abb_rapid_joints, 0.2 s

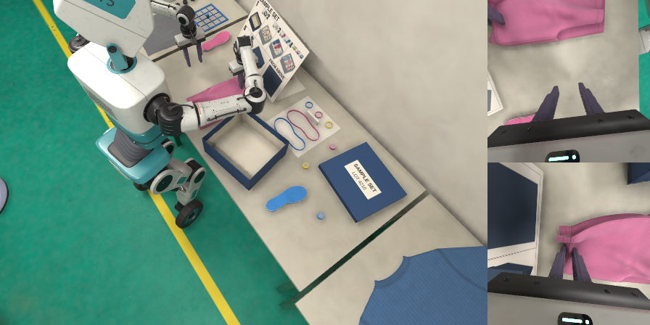R joints 81 30 -86 82 -98 88 -18, 528 -159 17, 1 0 -100, -94 35 -1, 17. L joints 90 27 -89 100 90 -90 -37, 442 83 77, 0 0 -100, -94 35 0, 51. Torso joints 308. Base. Camera -246 -801 1214, 34 27 -90, 65 -76 1
T_ROB_R: MoveAbsJ [80.7,30.5,-86.1,82.0,-97.9,87.7,-18.4], vmax, fine, tool0;
T_ROB_R: g_MoveTo 16.7;
T_ROB_L: MoveAbsJ [90.0,27.2,-89.3,100.0,90.3,-90.5,-37.4], vmax, fine, tool0;
T_ROB_L: g_MoveTo 50.5;
Set_torso [307.5];
Set_base [0.0,0.0,0.0];

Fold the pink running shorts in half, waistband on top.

T_ROB_R: MoveAbsJ [80.6,30.4,-86.2,81.6,-97.7,87.8,-18.7], vmax, fine, tool0;
T_ROB_R: g_MoveTo 8.4;
T_ROB_L: MoveAbsJ [90.0,27.1,-89.3,99.9,90.3,-90.5,-37.5], vmax, fine, tool0;
Set_base [-0.1,0.0,0.0];
